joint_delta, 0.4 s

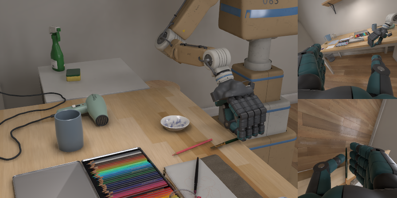R joints -5 39 108 39 -58 -3, 517 -400 16, 63 11 -77, 75 18 63, 13, tips 0 -21 180, 43 18 183, 14 18 183, -14 18 183, -43 18 183. L joints 36 14 68 92 -72 -1, 662 25 207, 25 -96 -15, -94 -20 -27, 156, tips 0 97 180, 43 -93 183, 14 -93 183, -14 -93 183, -43 -93 183. Torso joints 486. Camera 1415 -1050 588, -87 30 -39, 34 94 -1

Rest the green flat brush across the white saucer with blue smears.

R501498496500502497487t500508500i500493500m500493500r500493500l500493500
